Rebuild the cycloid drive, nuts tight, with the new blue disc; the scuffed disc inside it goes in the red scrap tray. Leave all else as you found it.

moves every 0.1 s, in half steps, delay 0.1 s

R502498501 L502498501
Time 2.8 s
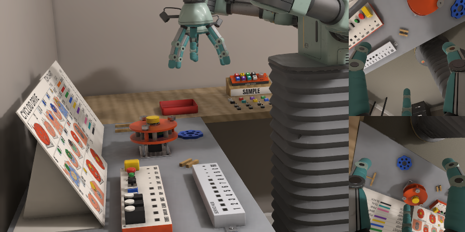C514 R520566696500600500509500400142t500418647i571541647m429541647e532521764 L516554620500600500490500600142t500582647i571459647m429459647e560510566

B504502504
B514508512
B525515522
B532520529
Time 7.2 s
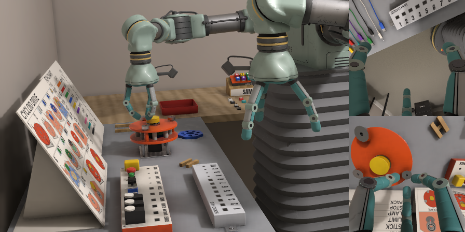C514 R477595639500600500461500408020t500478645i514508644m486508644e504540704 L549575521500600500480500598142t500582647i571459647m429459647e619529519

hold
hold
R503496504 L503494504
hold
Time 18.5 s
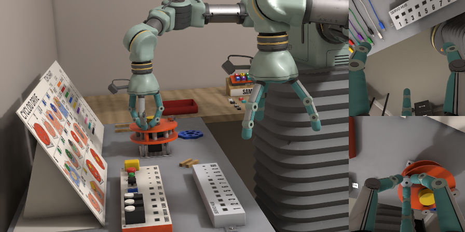C514 R477601639500600500501500600018t500483645i515508645m485508645e505528703 L549575522500600500480500598142t500582647i571459647m429459647e619528519

R503500504500344500500
R503500504500344500500
R503498504500344500500
R503498504500344500500
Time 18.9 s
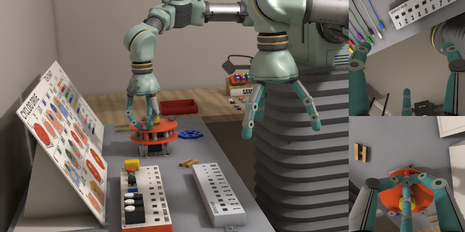C514 R477602639499600500425500566018t500483645i515508645m485508645e505526703 L549575522500600500480500598142t500582647i571459647m429459647e619527519

R503500504501344498500i482492491m519491489
R503500504500344500500
R503500504500352500500
R503498504500392500500
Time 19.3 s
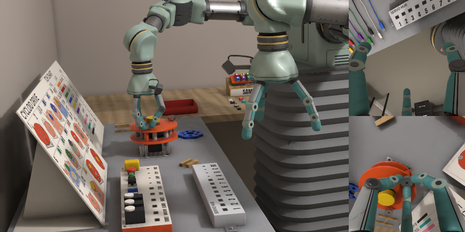C514 R478602639500600500401500487018t500483645i515509645m485508645e505524702 L549575522500600500480500598142t500582647i571459647m429459647e619527519

R501500503500438500500
R501500503
hold
hold
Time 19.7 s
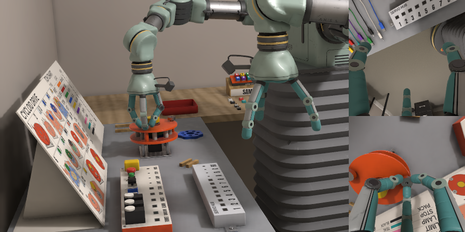C514 R478601639500600500412500452018t500483645i515509645m485509645e505523702 L549575522500600500480500598142t500582647i571459647m429459647e619527519

hold
R501494503t500506497i490496495m510495495
R501490503500508500500t500501500i499500500m501500500
R501488503500550500500t500498500i501501500m499501500
R501490503500598500500t500497500i502501500m498501500
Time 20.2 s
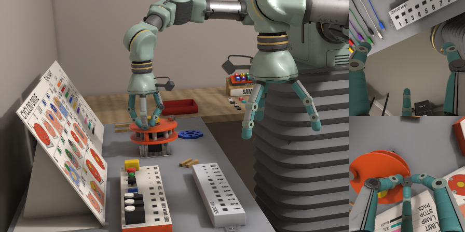C514 R478601639500600500412500453020t500482646i516510646m484509646e505523702 L549575522500600500480500598142t500582647i571459647m429459647e619527519

R503492504500634500500t500497499i502501499m498501499
R503496504500650500500t500498500i502501500m498501500
R504498502500656500500t500498501i503501501m497502501e498520499
R504498502500658500500t500497501i503501501m497502501
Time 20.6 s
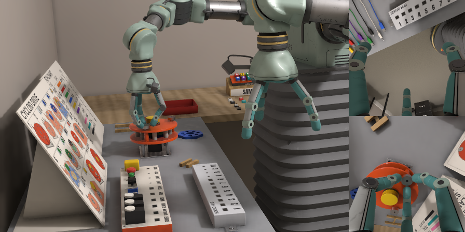C514 R478600639500600500402500521025t500479645i518510645m483510645e505523702 L549575522500600500480500598142t500582647i571459647m429459647e619527519

R501498503500660500500i502501501m497501501
R501498503500660500500
R501498503500660500500
R501496503499660502500i501501500
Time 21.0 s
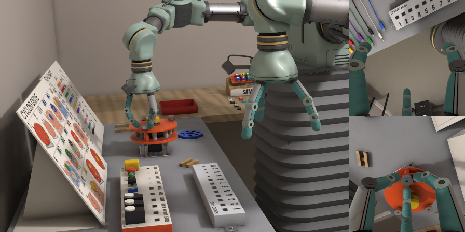C514 R478601639500600500454500589031t500476646i520511646m480512646e505526703 L549575522500600500480500598142t500582647i571459647m429459647e619527519

R503496504500660500500
R503498504500660500500
R504498502500660500500
R504498502502660501500
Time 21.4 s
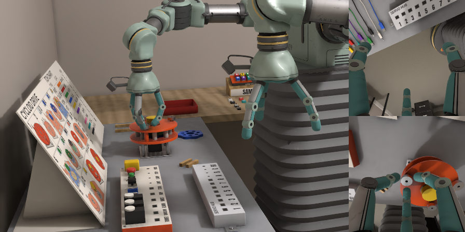C514 R478600639500600500540500592032t500476646i521512646m480512646e505528704 L549575522500600500480500598142t500582647i571459647m429459647e619527519

R502496501500660500500
R501498503500658500500e498528495
R503498504500658500500
R503498504500660500500
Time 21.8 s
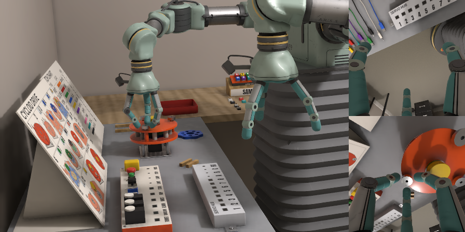C514 R478600639500600500596500528032t500476646i521512646m480512646e504530704 L549575522500600500480500598142t500582647i571459647m429459647e619527519

R502496501500660500500
R502498501500660500500
R501498503500660500500
R503498504500660500500
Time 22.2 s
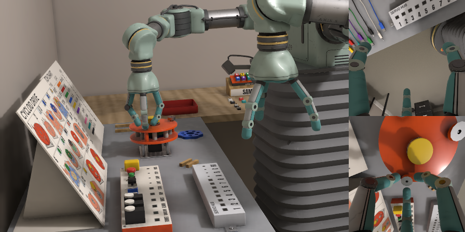C514 R478600639501600500583500444032t500476646i521512646m480512646e504534705 L549575522500600500480500598142t500582647i571459647m429459647e619528519

R503498504500660500500
R503498504500650500500
R504498502500610500500
hold
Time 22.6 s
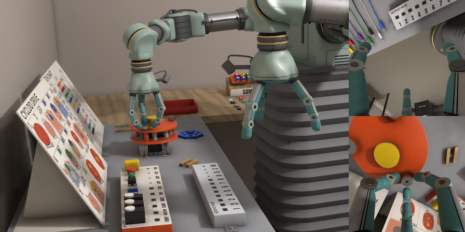C514 R478600639500600500512500401032t500476646i521512646m480512646e504538705 L549575522500600500480500598142t500582647i571459647m429459647e619528519

R502498501500526500500
hold
R501498503
hold
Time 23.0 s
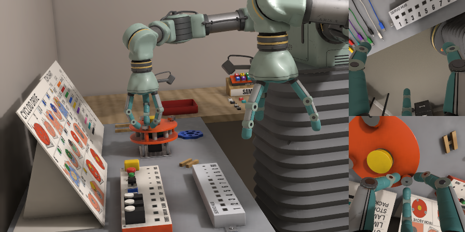C514 R478601639500600500493500400032t500476646i521512646m480512646e504540705 L549575522500600500480500598142t500582647i571459647m429459647e619528519

Rt500504500i496498500m504498500
R503498504
R503500504t500504500i496498500m504498500
R504504502t500504500i496498500m504498500
R502504501500490500500t500501500i498498499m503499499
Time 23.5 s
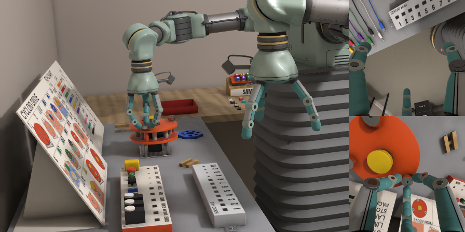C514 R478601639500600500493500400024t500480646i517510646m483510647e504540705 L549575522500600500480500598142t500582647i571459647m429459647e619528519

R502504501500474500500t500506498i492495496m509495496
R504502502500442500500t500510495i487492493m514492492
R503502504500404500500
R503500504500372500500t500510495i487492493m515493492e500488491
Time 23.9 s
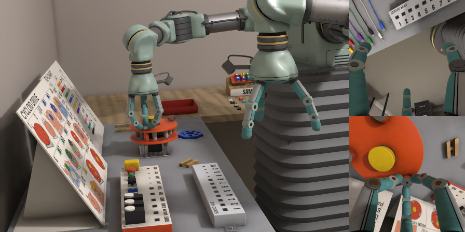C514 R478601639500600500512500401019t500482646i515509645m484507646e504539705 L549575522500600500480500598142t500582647i571459647m429459647e619528519

R503500504500356500500t500511494i486491492m517493491
R503500504500348500500t500513494i484489491m519492490
R503498504500346500500i484489490m520492489
R503498504500344500500t500513494
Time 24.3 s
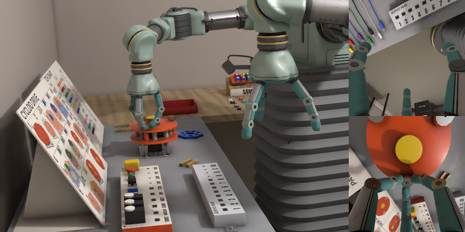C514 R477602639500600500578500438018t500483645i514509645m484507645e504537704 L549575522500600500480500598142t500582647i571459647m429459647e619527519

R503498504500344500500
R503498504500344500500
R503498504500344500500
R503498504500344500500
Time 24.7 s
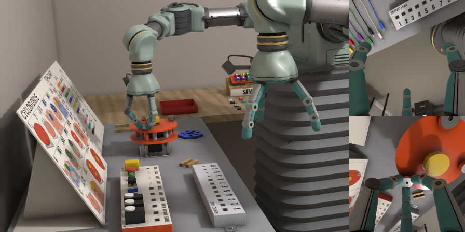C514 R478602639500600501598500519018t500483645i514509645m485507645e504532704 L549575522500600500480500598142t500582647i571459647m429459647e619527519

R503498504500344500500i484489490m520494489
R503498504500346500500
R503498504500346500500
R501498503500344500500
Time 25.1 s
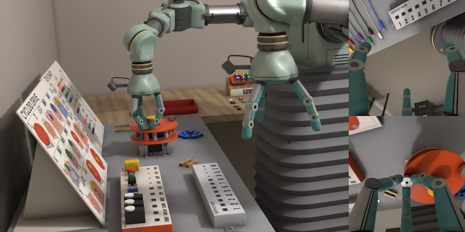C514 R478602639500600501550500587018t500483645i515508645m485507645e505529703 L549575522500600500480500598142t500582647i571459647m429459647e619527519

R500498504500344500500
R500498504500344500500
R501498503500344500500
R501498503500344500500e502496492
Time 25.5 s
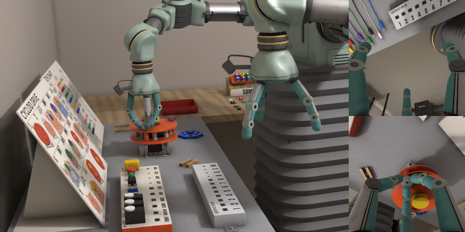C514 R478601639500600500467499594018t500483645i515508645m486508645e505526703 L549575522500600500480500598142t500582647i571459647m429459647e619527519

R501498503500344500500
R501498503500344500500
R501498503500344500500 L501496503
R501498503500344500500t500514493m519493490
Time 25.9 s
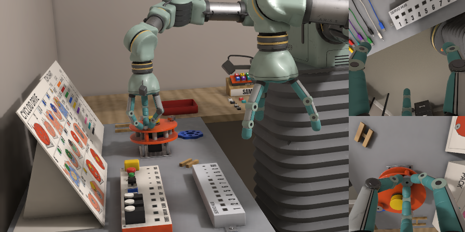C514 R478601639499600500407499537018t500483645i515508645m486508645e505525703 L549575522500600500480500598142t500582647i571459647m429459647e619528519

R501498503500344500500
R502498501500370500500
R502498501500416500500
hold
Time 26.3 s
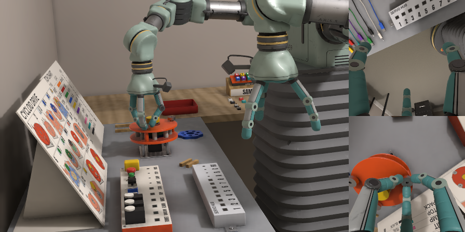C514 R478601639500600500409499459018t500483645i515508645m486508645e505523702 L549575522500600500480500598142t500582647i571459647m429459647e619528519

Rt500509496i489492494m513497495
Rt500510495i487491493m515496493
Rt500512494i485490492m517494492
Rt500510495i488492493m514495493
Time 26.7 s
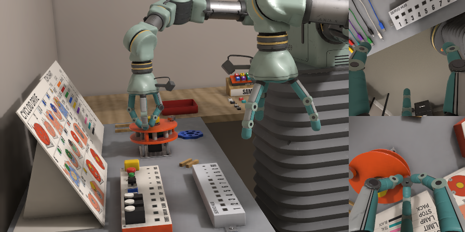C514 R478601639500600500414500449018t500483645i515508645m485508646e505523702 L549575522500600500480500598142t500582647i571459647m429459647e619528519

R504494502t500503499i496497498m505498498
R504490502500508500500t500499500i501500500m499500500
R504490502500548500500t500498500i502501500m498501500
R504490502500596500500t500497500i503502500m497502500
R503492504500632500500
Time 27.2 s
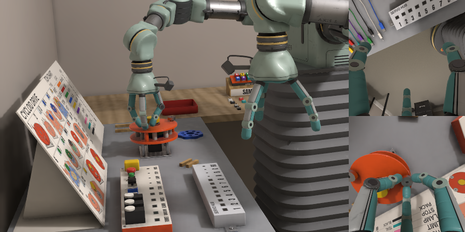C514 R478601639500600500408500461023t500481646i517509646m483509646e505522702 L549575522500600500480500598142t500582647i571459647m429459647e619528519

R501496503500650500500
R500498504500656500500t500498500m498502500
R501498503500658500500t500498500i501501500m498502500e498520499
R503498504500660500500t500497501i502501501
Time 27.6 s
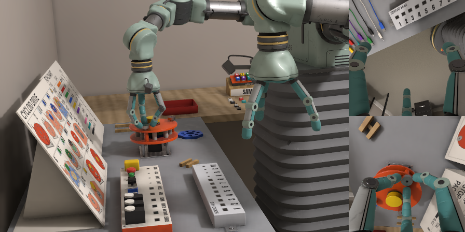C514 R478600639500600500408500540028t500478646i519511646m481511646e505523702 L549575522500600500480500598142t500582647i571459647m429459647e619528519

R501498503499660502500m498501501
R503498504499660502500
R503498504499658502500
R501496503500658500500
